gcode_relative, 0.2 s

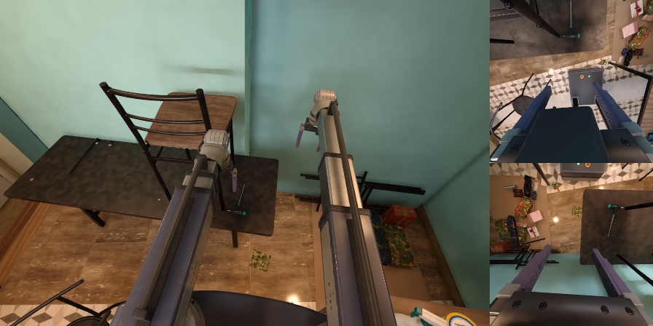R 776 -154 1210, -3 4 -100, 8 100 4, 80. L 509 170 1210, 0 0 -100, 0 -100 0, 80. Camera 38 12 1907, 65 10 -75, 15 -99 0

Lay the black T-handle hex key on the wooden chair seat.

T1 G91 G1 X-15.0 Y15.7 Z0.3 A2.0 B1.8 C-4.1 S76.0
